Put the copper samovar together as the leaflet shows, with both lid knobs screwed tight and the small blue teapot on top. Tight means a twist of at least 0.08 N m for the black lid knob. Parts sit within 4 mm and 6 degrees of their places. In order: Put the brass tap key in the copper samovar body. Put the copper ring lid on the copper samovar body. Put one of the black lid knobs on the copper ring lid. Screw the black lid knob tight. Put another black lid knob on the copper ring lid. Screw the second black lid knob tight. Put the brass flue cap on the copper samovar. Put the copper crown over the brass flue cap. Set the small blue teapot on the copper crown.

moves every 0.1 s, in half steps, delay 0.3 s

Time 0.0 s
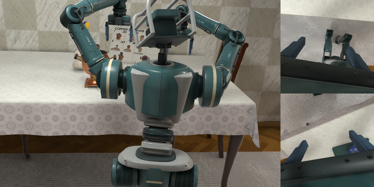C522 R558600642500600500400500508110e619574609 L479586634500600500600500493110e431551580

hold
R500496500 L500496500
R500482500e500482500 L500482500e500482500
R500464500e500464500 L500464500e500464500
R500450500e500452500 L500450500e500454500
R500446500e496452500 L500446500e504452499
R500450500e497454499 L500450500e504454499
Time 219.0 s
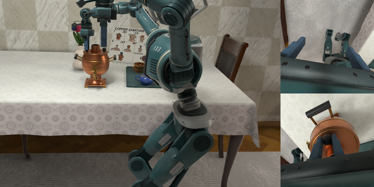C522 R425618712501600500515500599025e498551702 L471566528500600500491500600110e532530489

R500498500500514500500
hold
hold
hold
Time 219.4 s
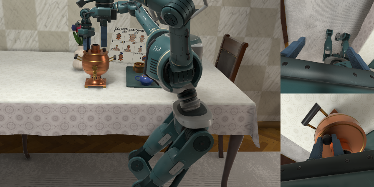C522 R425618712501600500548500588025e498549700 L471566528500600500491500600110e532530489

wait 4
R500498500500500500505
hold
hold
hold
R502500499500476500500
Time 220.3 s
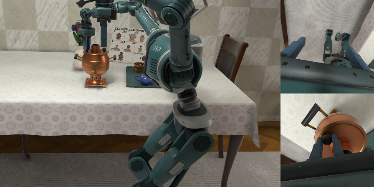C522 R425618712501600500549500587025e498549700 L471566528500600500491500600110e532530489

R502500499500432500500
R500500500500400500500
R501502502500388500500
R501502502500388500500
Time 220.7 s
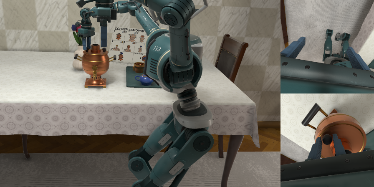C522 R425618712501600500544500590030e498549700 L471566528500600500491500600110e532530489

R500500500500386500500
R500500500500410500500
R500500500500454500500
hold
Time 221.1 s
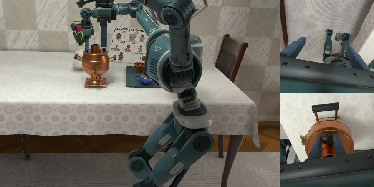C522 R425618712500600501470500595030e499553704 L471566528500600500491500600110e532530489

hold
R500500500500500500497
hold
hold
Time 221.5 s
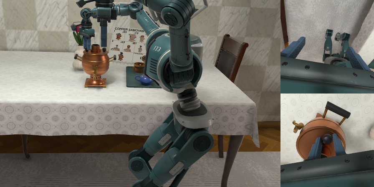C522 R425618712500600501435500576030e500555705 L471566528500600500491500600110e532530489

R500500500500500500497
hold
R500500500500500500497
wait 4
R500500500500524500500
R500502500500546500500
R500500500500556500500
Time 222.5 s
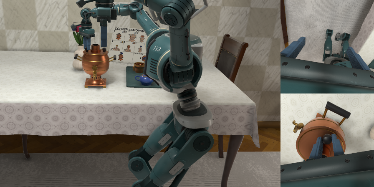C522 R425618712500600501435500576025e500555705 L471566528500600500491500600110e532530489

R500500500500556500500
R500500500500556500500
R500500500500558500500
R500500500500556500500
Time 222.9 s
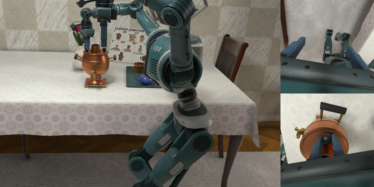C522 R425618712500600500456500590025e499553704 L471566528500600500491500600110e532530489

R500502500500556500500
R500502500500556500500
R500502500500556500500
R500502500500556500500
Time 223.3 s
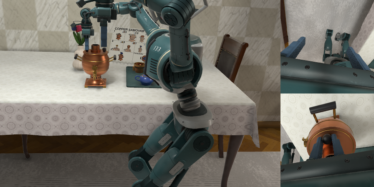C522 R425618712500600500495500600025e499551703 L471566528500600500491500600110e532530489

R500502500500554500500
R500500500500534500500
hold
R500500500500502500500
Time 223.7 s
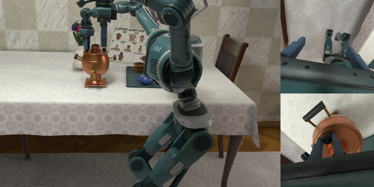C522 R425618712500600500535500594025e498549701 L471566528500600500491500600110e532530489

hold
hold
hold
hold
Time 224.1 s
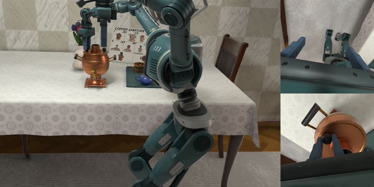C522 R425618712500600500549500587025e498549700 L471566528500600500491500600110e532530489

R501502502
hold
hold
R498502501500500500505
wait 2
R500500500
R500500500500476500500
R501500502500432500500
